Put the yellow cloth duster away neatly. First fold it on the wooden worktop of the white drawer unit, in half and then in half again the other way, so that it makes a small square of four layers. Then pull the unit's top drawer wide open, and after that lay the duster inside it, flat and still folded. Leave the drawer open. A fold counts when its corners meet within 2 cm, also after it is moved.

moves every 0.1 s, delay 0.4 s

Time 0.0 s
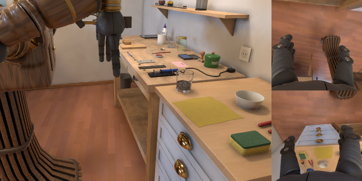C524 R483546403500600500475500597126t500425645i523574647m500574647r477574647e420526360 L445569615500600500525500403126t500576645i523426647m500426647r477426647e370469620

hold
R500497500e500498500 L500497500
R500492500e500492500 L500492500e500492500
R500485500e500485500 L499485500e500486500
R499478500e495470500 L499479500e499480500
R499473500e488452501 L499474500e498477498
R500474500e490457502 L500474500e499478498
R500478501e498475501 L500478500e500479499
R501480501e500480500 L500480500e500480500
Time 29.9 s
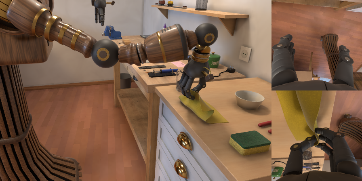C524 R555586439493599514405498469001t500495641i523504642m500513644r477498639e475546433 L445540615500600500525500403126t500576645i523426647m500426647r477426647e370440620

hold
hold
R502501501
R506503501500500499500
R510505501500500497500
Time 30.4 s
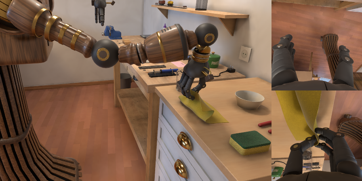C524 R555586439493599514405498469001t500495641i523504642m500513644r477498639e475546433 L445540615500600500525500403126t500576645i523426647m500426647r477426647e370440620

R512507501501499497500
R513508500501497496500
R512509500501494495500
R511510500501492495500
R509509500501491495500
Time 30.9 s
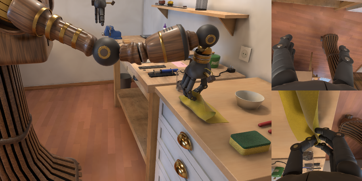C524 R558588439495599514405500469001t500495641i523504642m500513644r477498639e476544434 L445540615500600500525500403126t500576645i523426647m500426647r477426647e370440620

R508508500500491495500
R508508499500492495500
R506506499500493497500
R503503500500494498500
R501501500
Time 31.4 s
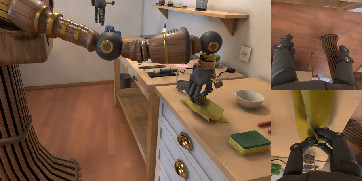C524 R564593439501599516410508458001t500495641i523504642m500513644r477498639e478540435 L445540615500600500525500403126t500576645i523426647m500426647r477426647e370440620

R500501500500499499500
hold
hold
hold
hold
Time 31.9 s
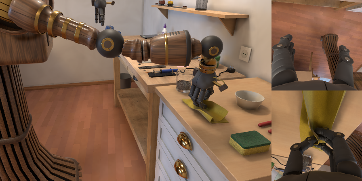C524 R567596439504599516416512448001t500495641i523504642m500513644r477498639e479538435 L445540615500600500525500403126t500576645i523426647m500426647r477426647e370440620

Rr500509505
Rr500512506
Rr500512506
Rr500509504
hold
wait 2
